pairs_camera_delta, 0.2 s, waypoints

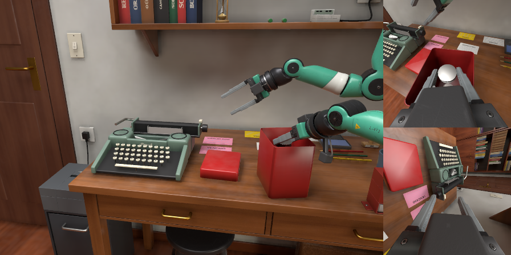R 135 -85 1003, -79 44 42, -51 -86 -5, 56. L 285 38 853, -26 27 93, 95 -12 30, 47. Base. Camera 497, -1 -93 -36

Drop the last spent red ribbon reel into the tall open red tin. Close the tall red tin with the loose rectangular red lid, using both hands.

R: position x=+0 y=+6 z=+2 | L: position x=-1 y=+0 z=+0 grip=+9 | base forward=+0 left=+0 turn_left=+0.0
